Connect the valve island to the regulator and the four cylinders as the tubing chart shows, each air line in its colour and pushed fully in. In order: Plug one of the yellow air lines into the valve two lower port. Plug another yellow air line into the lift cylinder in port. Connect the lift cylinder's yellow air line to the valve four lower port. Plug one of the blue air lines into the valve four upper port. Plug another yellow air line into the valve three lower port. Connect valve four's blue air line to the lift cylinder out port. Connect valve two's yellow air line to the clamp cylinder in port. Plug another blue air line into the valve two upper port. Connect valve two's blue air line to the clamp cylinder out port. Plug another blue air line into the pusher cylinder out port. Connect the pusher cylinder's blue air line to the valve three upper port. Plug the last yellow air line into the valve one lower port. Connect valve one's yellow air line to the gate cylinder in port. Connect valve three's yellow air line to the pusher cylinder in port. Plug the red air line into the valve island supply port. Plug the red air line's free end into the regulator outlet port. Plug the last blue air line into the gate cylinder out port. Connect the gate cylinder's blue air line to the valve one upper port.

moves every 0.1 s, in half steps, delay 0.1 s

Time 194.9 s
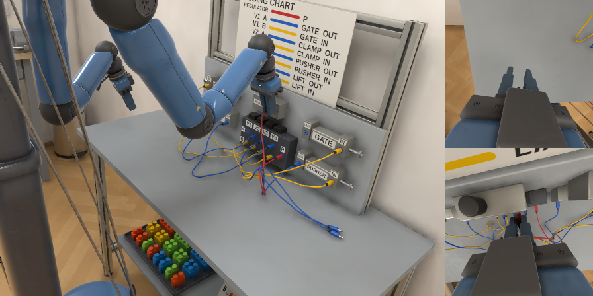C528 R548618540526594521564500423011e490597470 L424644592531594517547500412025e389613509

R518500515
R519502517
R516500513
R512500508
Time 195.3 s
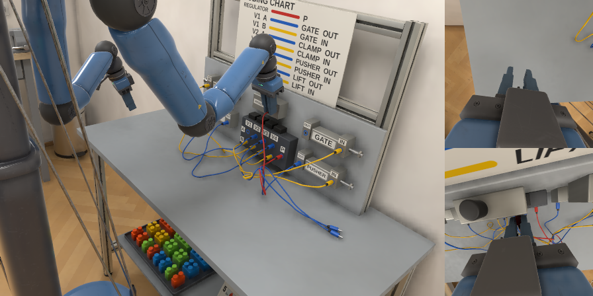C528 R548618541525594521564500423012e491596471 L424644592531594517547500412025e389613509

R508500506
R504500504
R502500502
R498500500
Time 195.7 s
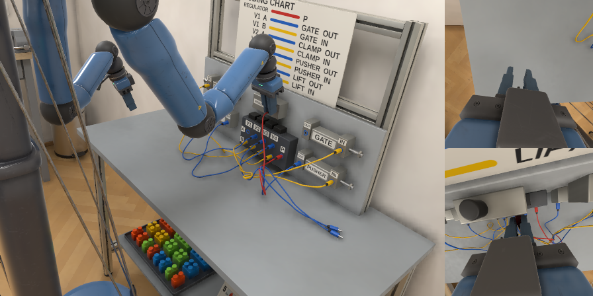C528 R548618541526594522563500423011e490597470 L424645593530594516547500412025e389613509

R498500498
hold
hold
R498500498500500500513
hold
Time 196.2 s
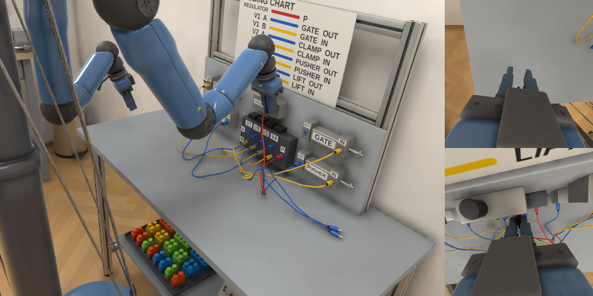C528 R548618541527594522564500423011e489597470 L424645593530594516547500412025e389613509

hold
R498498500
R498492498
R494484496
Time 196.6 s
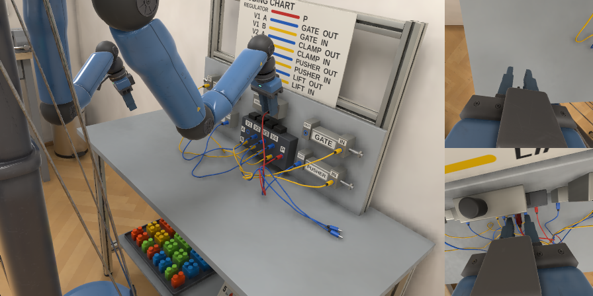C528 R548618540527594522564500423024e489598470 L424645593530594516547500412025e389613509

R486466488
R475444477500502500500
R475430467508506494500
R489426462518510487500
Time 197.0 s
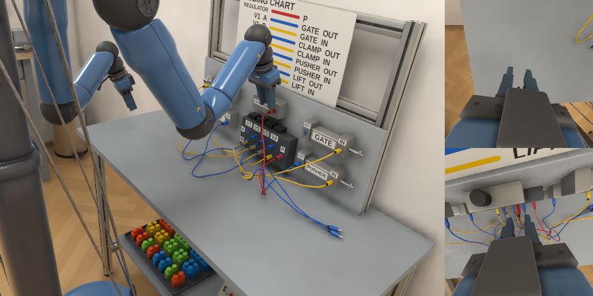C528 R544606536529592524562501421024e488598469 L424645593530594516547500412025e389613509

R514438450523516485500
R538456437518524487500
R563478424512532492500
R579498415506538500500
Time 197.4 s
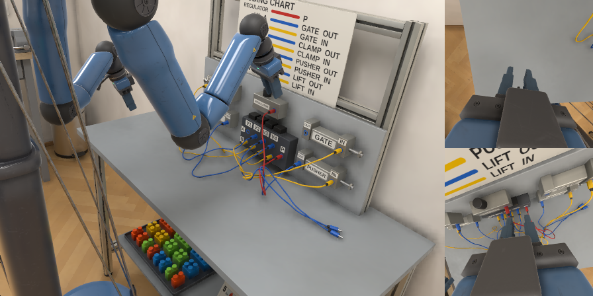C528 R551596522543585530547507412024e488602462 L424645593531594516547500412025e389613509

R583514407500542506500
R581524407496544510500
R579532407494544512500
R575540408492544514500
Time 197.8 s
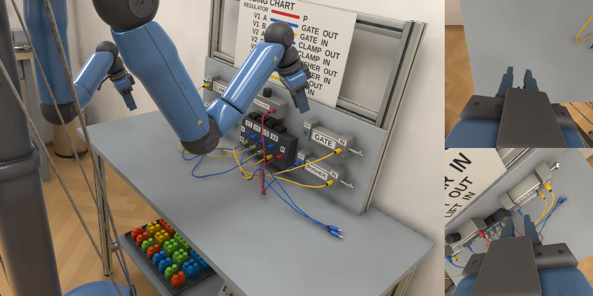C528 R570601501544589514516508402024e495601456 L424645593531594516547500412025e389613509

R571548408489544516500
R565554408489544518500
R561560412492544514500
R557568416496542506500
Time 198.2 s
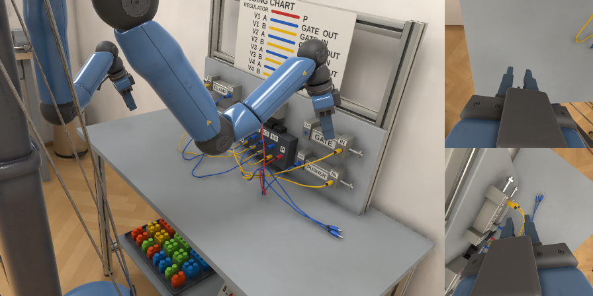C528 R585613481534594494481501402024e503598452 L424645593531594516547500412025e389613509

R547578419500542502500
R535588423500544500500
R522596437500542498500
R506604452500538498500
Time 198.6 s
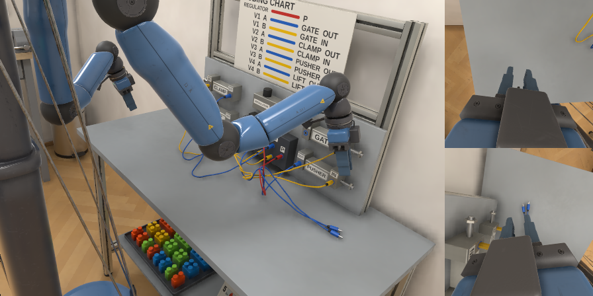C528 R593632464529594484450500413024e504599446 L424645593531594516547500412025e389613509

R495604466500530500500
R491594482500520500500
R490578492500512498500
R492562498500506498500
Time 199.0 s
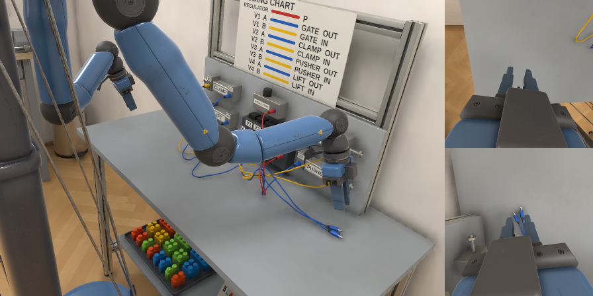C528 R592653459526594479436500423024e501601444 L424645593530594516547500412025e389613509

R496544500
R498528500500500500500
R498514500
R500504500
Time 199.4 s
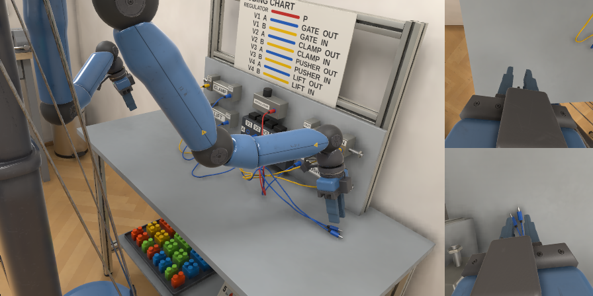C528 R591660459526594478435500424024e501601444 L424645593530594516547500412025e389613509

hold
hold
R506506494
R512516486
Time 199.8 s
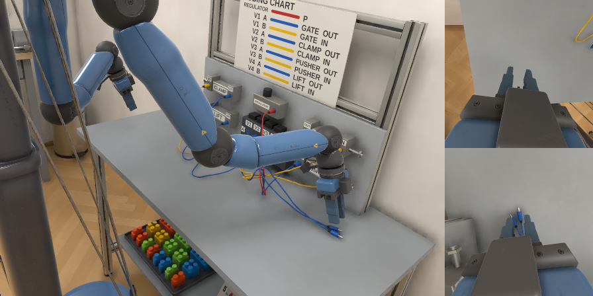C528 R592661458526594478435500424024e501601444 L424645593530594516547500412025e389613509

R517528483
R519538483
R512538486498500500500
R504532494
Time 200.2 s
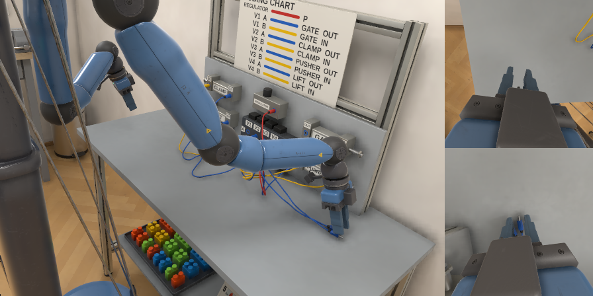C528 R595669455526594478435500424024e505599444 L424645593530594516547500412025e389613509

R498522500
R498512502
R496506504
R494502506
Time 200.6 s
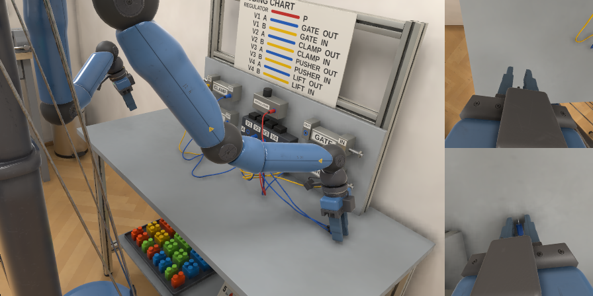C528 R595672455526594477435500424024e506598444 L424645593530594516547500412025e389613509

R490500508
R484502511
R482502513
R486500514
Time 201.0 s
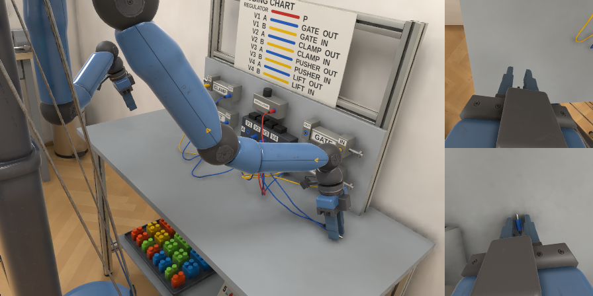C528 R592673457526594477435500424024e503600445 L424645593530594516547500412025e389613509

R490502510
R494502506
hold
hold
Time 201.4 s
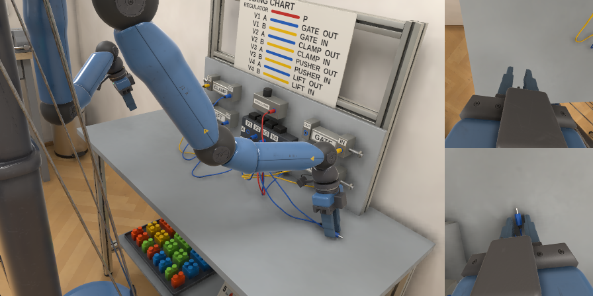C528 R591673459526594477435500424024e502600445 L424645593530594516547500412025e389613509

R498502500500500500476
hold
hold
hold
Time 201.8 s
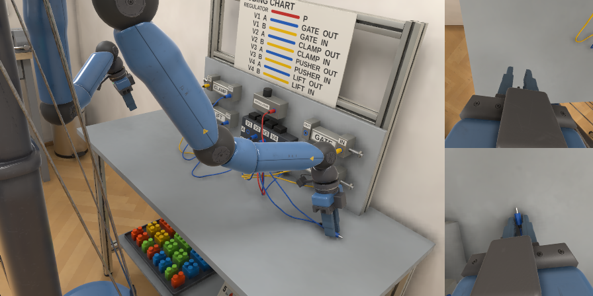C528 R590673459527594477435500424012e502601445 L424645593530594516547500412025e389613509

hold
hold
hold
hold
R500490500
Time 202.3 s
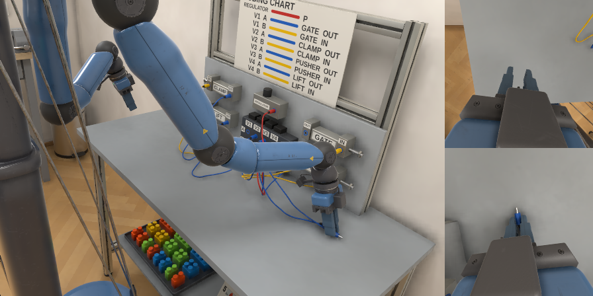C528 R590673459526594477435500424012e502601445 L424645593530594516547500412025e389613509

R498474498
R496448494
R490424490
R482404487
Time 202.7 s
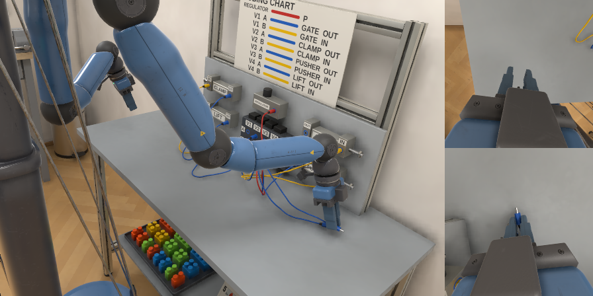C528 R589662458526594478435500424012e499603443 L424645593530594516547500412025e389613509

R480392489500496500500
R482388501500480502500
R487388516498462502500
R483398529498448500500
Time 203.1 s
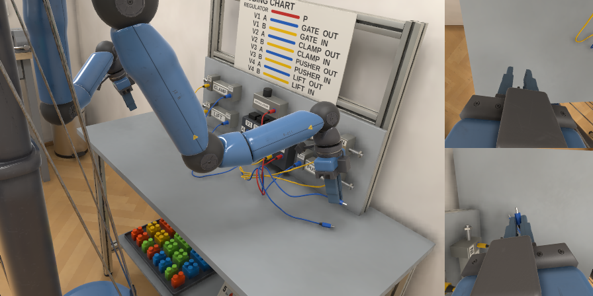C528 R585637458530594482448500415012e496604442 L424645593530594516547500412025e389613509

R477410543500440500500
R468426555500438502500
R462442567500436502500
R455458583500434500500
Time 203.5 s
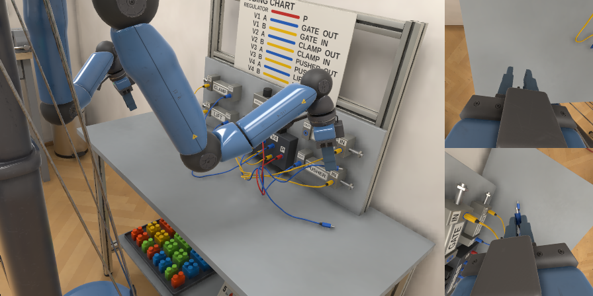C528 R578621470534594497492500400011e494605444 L424645593530594516547500412025e389613509

R449474598500430500500
R449492604500428500500
R453508605502430500500
R463518595502442500500
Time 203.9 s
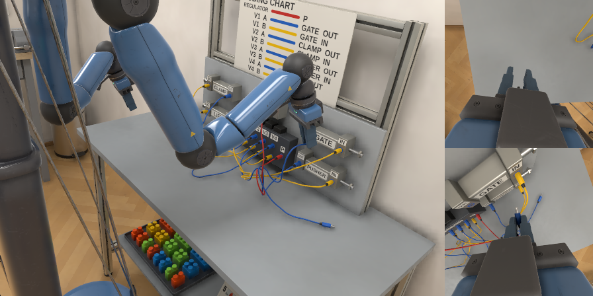C528 R567618492531594515545500410011e491605448 L424645593530594516547500412025e389613509

R473524579500458500500
R486524564500474502500
R498518548502488502500
R505510530502496500500
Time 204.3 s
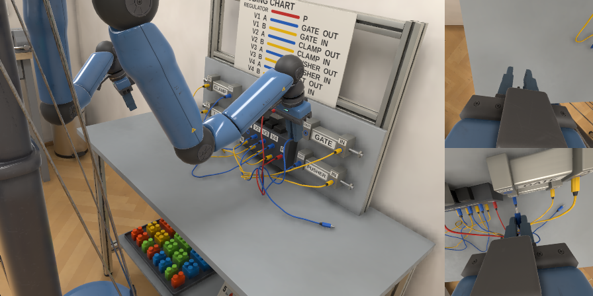C528 R564623507526594522563500422011e491604452 L424645593530594516547500412025e389613509

R507504516
R508500506
hold
R500498498
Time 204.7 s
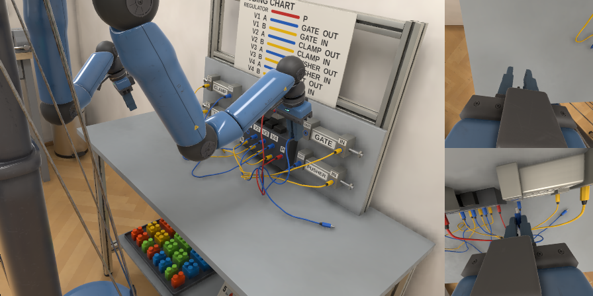C528 R565624509526594522563501423011e492603453 L424645593530594516547500412025e389613509

hold
hold
hold
R506500506502500496500
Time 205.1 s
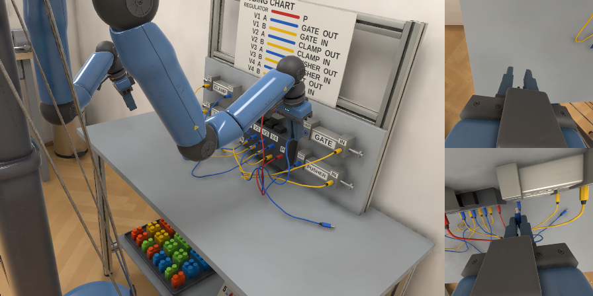C528 R565624509526594522563500423011e492603453 L424645593530594516547500412025e389613509

R512500512506500492500
R512500510504500494500
R510498506
R508498506
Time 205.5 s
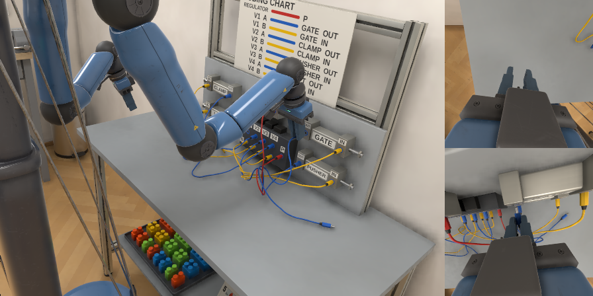C528 R568624511530592525563500423011e492603454 L424645593530594516547500412025e389613509

R506500506
R506500506
R506498504
hold
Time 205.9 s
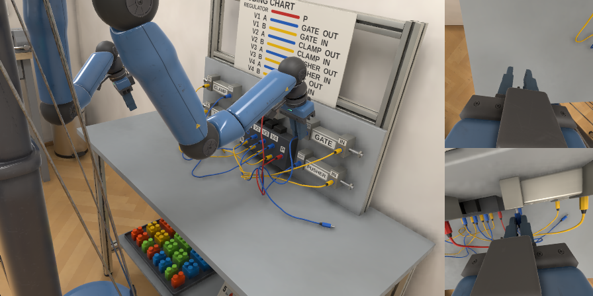C528 R569624512529592524563500423011e493602454 L424645593531594516547500412025e389613509

hold
hold
R506498504
R508498508
R512498510
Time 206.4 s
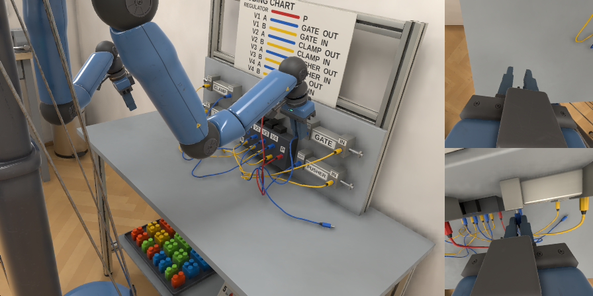C528 R569624513529593524563500423011e494602455 L424645593531594516547500412025e389613509

R512498510502500498500
R516498513
R518498515
R520500515
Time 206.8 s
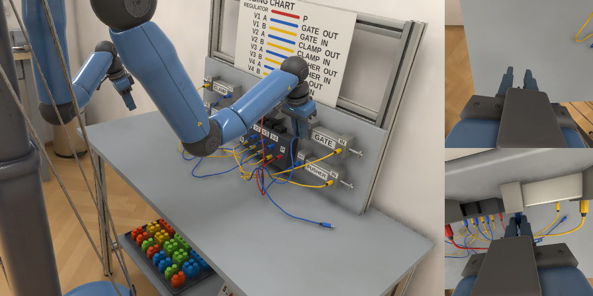C528 R570624514529593524563500423011e495601456 L424644592531594517547500412025e389613509

R512500510
R510500506
R506500504
R502500502
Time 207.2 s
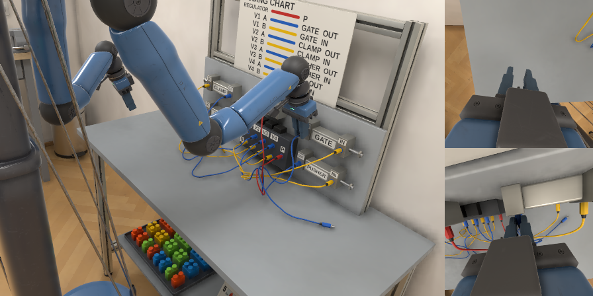C528 R570624514529593524563500423011e495601456 L424645593531594516547500412025e389613509

R498498500
R496498498
R496498498
hold
